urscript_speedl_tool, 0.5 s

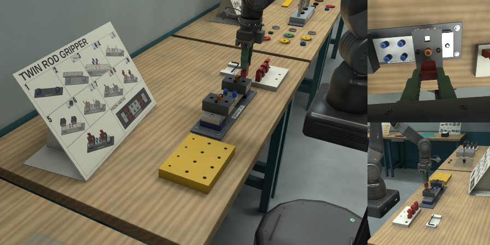R 206 472 1108, 0 100 0, 45 0 89, 25. Base. Camera 616, 1 53 85, 100 -1 0

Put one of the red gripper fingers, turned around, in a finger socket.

speedl(in_tool([0.000, 0.002, 0.003, 0.00, 0.00, 0.00]), a=5)
rq_move(255)
set_base([0.000, 0.000, 0.000])
